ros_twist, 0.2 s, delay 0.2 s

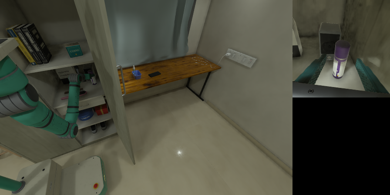R 269 644 148, 27 86 -43, 95 -30 0, 81. Camera 399 -493 751, 29 68 -68, 92 -40 0

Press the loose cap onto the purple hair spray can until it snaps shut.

twist: {linear: {x: -0.038, y: -0.131, z: 0.002}, angular: {x: 0.00, y: 0.00, z: 0.00}}
gripper: {position: 0.084}
